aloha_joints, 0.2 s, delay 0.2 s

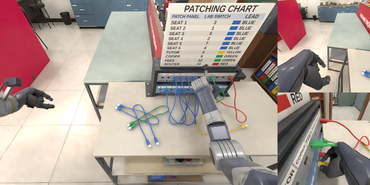R joints 22 45 -27 52 -24 -69 120, 680 -415 899, 61 -6 -79, -17 -98 -7, 0, tips 11 38 123, 16 59 126, 7 45 64, -10 42 57, -22 41 51. L joints 85 41 -52 114 52 -86 39, 457 365 1062, 28 -46 -85, -85 -53 1, 15, tips 15 -26 124, 15 -69 125, 7 -43 74, -10 -40 66, -22 -39 60. Torso joints 632. Base. Head 0 47. Camera 113 0 1493, 68 0 -73, 0 -100 0
[1.478, 0.714, -0.911, 1.991, 0.910, -1.493, 0.679, 0.16, 0.015, -0.026, 0.124, 0.015, -0.069, 0.125, 0.007, -0.043, 0.074, -0.010, -0.040, 0.066, -0.022, -0.039, 0.060, 0.381, 0.777, -0.469, 0.911, -0.417, -1.203, 2.102, 0.00, 0.011, 0.038, 0.123, 0.016, 0.059, 0.126, 0.007, 0.045, 0.064, -0.010, 0.042, 0.057, -0.022, 0.041, 0.051, 0.632, 0.000, 0.000, 0.000, -0.001, 0.820]

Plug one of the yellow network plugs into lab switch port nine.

[1.477, 0.714, -0.912, 1.991, 0.910, -1.493, 0.680, 0.15, 0.015, -0.026, 0.124, 0.015, -0.069, 0.125, 0.007, -0.043, 0.075, -0.010, -0.041, 0.066, -0.021, -0.039, 0.060, 0.383, 0.771, -0.469, 0.918, -0.417, -1.206, 2.097, 0.14, 0.016, 0.027, 0.125, 0.015, 0.066, 0.125, 0.007, 0.044, 0.070, -0.010, 0.041, 0.064, -0.021, 0.039, 0.059, 0.632, 0.000, 0.000, 0.000, -0.004, 0.819]
